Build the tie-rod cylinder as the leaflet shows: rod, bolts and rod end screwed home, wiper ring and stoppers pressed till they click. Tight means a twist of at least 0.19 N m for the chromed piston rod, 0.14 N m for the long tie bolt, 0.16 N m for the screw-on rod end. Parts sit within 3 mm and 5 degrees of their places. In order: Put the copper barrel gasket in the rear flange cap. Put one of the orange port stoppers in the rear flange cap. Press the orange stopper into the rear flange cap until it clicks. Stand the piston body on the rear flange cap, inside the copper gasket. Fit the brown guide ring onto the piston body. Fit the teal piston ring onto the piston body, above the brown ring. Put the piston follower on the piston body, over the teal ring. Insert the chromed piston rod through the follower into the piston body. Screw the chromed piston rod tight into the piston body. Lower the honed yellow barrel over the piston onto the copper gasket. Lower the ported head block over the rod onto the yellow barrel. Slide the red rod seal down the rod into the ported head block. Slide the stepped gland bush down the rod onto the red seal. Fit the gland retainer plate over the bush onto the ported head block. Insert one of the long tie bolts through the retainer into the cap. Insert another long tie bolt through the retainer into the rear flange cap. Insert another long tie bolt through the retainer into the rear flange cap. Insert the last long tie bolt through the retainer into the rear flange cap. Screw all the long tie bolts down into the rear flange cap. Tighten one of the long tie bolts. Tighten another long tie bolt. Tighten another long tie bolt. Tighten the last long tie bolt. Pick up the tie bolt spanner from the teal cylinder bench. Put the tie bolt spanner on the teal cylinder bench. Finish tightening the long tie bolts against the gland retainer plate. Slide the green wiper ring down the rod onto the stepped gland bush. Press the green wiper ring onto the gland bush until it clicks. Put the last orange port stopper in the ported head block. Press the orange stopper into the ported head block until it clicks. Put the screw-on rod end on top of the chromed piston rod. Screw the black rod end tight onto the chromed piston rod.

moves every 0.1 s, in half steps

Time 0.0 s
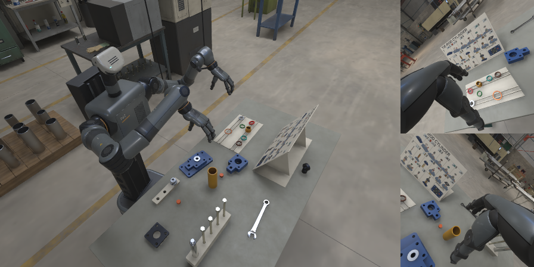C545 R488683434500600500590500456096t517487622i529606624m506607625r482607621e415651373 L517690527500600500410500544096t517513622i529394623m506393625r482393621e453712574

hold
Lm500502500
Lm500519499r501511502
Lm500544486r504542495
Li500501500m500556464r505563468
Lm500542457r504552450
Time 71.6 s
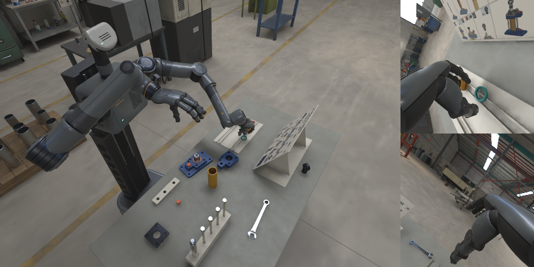C545 R479628398545586478578450462096t517487622i529606623m506607625r482607621e377623357 L552751497481596522411493455032t517487623i527420625m506456575r487460567e484666539

L498518492493516493500
L499520494495510497500
L500522498
L500522500
L498516500
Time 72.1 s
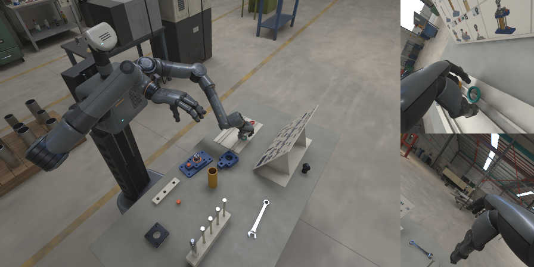C545 R479628398545586478578450462096t517487622i529606623m506607625r482607621e377623357 L552756496485597520408493461032t517487623i527420625m506456575r487460567e484667540

L498510500
L500506502
hold
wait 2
L500502500t500495500i499505500
hold
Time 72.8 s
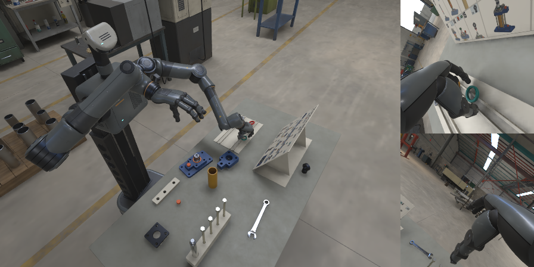C545 R479628398545586478578450462096t517487622i529606623m506607625r482607621e377623357 L552758496485597520408494461031t517487623i526421625m506456575r487460567e484668540

hold
Lt500496500i499504500
Li499504500
Lt500497500i499504500
Lt500496500i499504500
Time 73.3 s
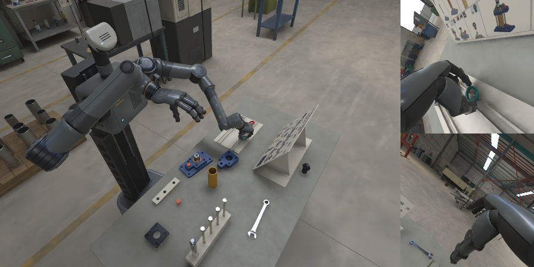C545 R479628398545586478578450462096t517487622i529606623m506607625r482607621e377623357 L552758496485597520408494461022t517481623i526428625m506456575r487460567e483668540

Lt500496500i499504500
Lt500496500i499504500
L500502500t500496500i499504500
Lt500496500i500502500
Lt500495500i500499500
hold
Lt500495500
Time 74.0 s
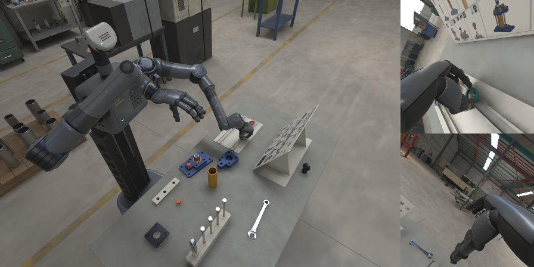C545 R479628398545586478578450462096t517487622i529606623m506607625r482607621e377623357 L552758496485597520408494461014t516475624i525432625m506456575r487460567e484668540

Lt501495500
Lt501494500
Lt501494500
Lt501493499
Lt501492499
Lt501497499i500501500
Lt501493498i499506499m500500499r500500499
L500502502t501490497i499510498m500500497r500500497
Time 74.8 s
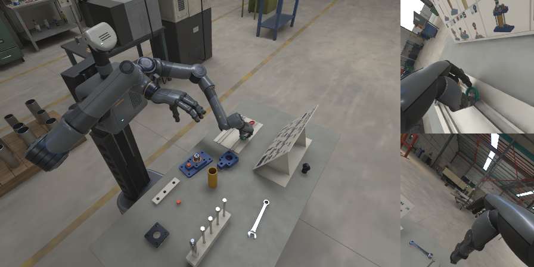C545 R479628398545586478578450462096t517487622i529606623m506607625r482607621e377623357 L552758496485597520408493461010t516470624i526431625m506456575r487460566e484668540

hold
Lt502488497i499509498m500500497r500500497
Lm500500497r500500497
L500498502m500500497r500500497
L500478502i499509497m500500497r500500497
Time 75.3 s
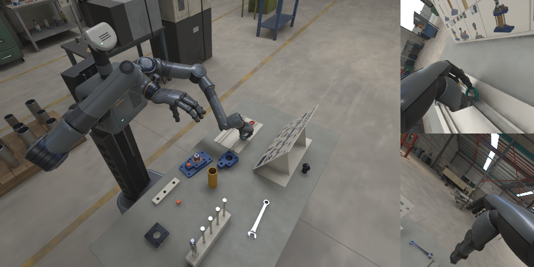C545 R479628398545586478578450462096t517487622i529606623m506607625r482607621e377623357 L552758496485597520408494461006t516468624i525434625m506456570r487460562e484668540

L496456499500504500500
L477442486498514498500t502492498i499508498m500500497r500499498
L450444471498526498500t502493498i500507499m500500497r500499498
L429462461500530498500t502494498i500505499e496468533
L417480453500530498500t501497499i500502499m500499499r500499499
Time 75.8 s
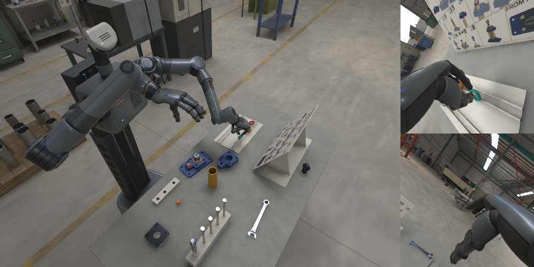C545 R479628398545586478578450462096t517487622i529606623m506607625r482607621e377623357 L542745490490597521403495476000t517461622i525439624m506456566r487459558e483660549

L413490450500528500500t500497499i500502499m500499499r500499499
L523504514500492502500t499502502i500500502m500500510r500501509
L562508535m500501510
Lt500501502i500500502
Lt500497501i499505500r500500502
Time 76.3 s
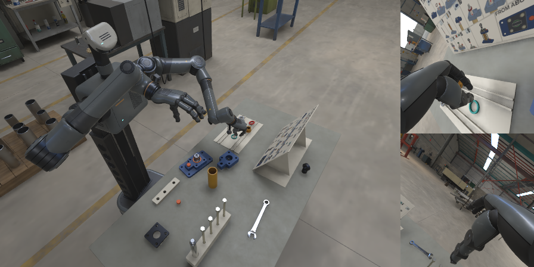C545 R480628398545586478578450462096t517487622i529606623m506607625r482607621e377623357 L541745489490597521402494479000t517462623i525439625m506457575r487460566e483660549

Lt500496500i499506499
Li500504500
Lt500506501i501492502
Lt499525503i502475503
Lt500537502i503466502
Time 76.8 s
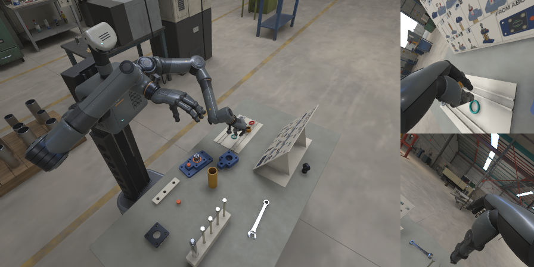C545 R479628398545586478578450462096t517487622i529606623m506607625r482607621e377623357 L541745489490597521402495479004t517466625i525435627m506456575r487460567e483660549

Lt501539499i503468499
Lt501530496i502474495
Lt500521496i501484496
hold
hold
